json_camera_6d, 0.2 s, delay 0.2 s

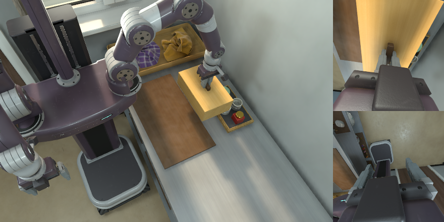R -368 228 784, -3 53 85, -88 38 -27, 94. L 183 -128 1156, -3 53 85, 90 -36 26, 16. Base. Camera 1107, 3 -53 -85
{"right": {"position": [-0.368, 0.228, 0.784], "rotation": [0.465, 0.757, -0.459, -0.885, 0.382, -0.267], "gripper": 0.094}, "left": {"position": [0.183, -0.128, 1.156], "rotation": [-0.439, -0.769, 0.464, 0.898, -0.355, 0.259], "gripper": 0.016}, "base": [0.000, 0.000, 0.000]}

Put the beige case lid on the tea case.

{"right": {"position": [-0.368, 0.228, 0.784], "rotation": [0.465, 0.758, -0.458, -0.885, 0.382, -0.266], "gripper": 0.094}, "left": {"position": [0.285, -0.130, 1.138], "rotation": [-0.421, -0.775, 0.471, 0.907, -0.344, 0.244], "gripper": 0.006}, "base": [0.000, 0.000, 0.000]}
